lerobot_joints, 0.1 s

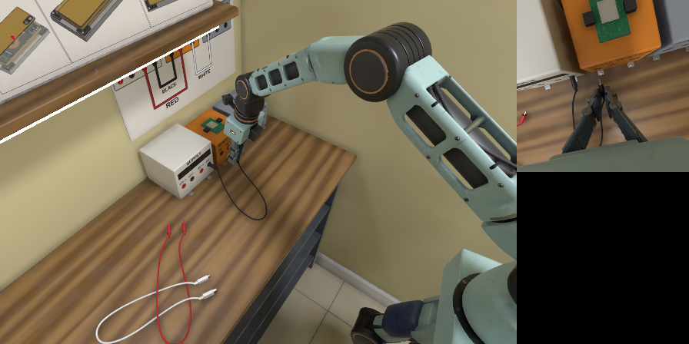R joints 23 61 0 67 5 39 -18, 675 -251 66, 23 -3 -97, -14 -99 0, 10. Torso joints 409. Camera 306 336 761, 30 -60 -74, -89 -46 2
{"j1.pos": 22.7, "j2.pos": 60.9, "j3.pos": 0.1, "j4.pos": 67.4, "j5.pos": 5.3, "j6.pos": 38.6, "j7.pos": -18.5, "grip.pos": 7, "t1.pos": 408.8}

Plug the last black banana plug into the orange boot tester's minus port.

{"j1.pos": 22.6, "j2.pos": 63.1, "j3.pos": 0.2, "j4.pos": 63.8, "j5.pos": 5.4, "j6.pos": 39.7, "j7.pos": -18.4, "grip.pos": 0, "t1.pos": 408.9}
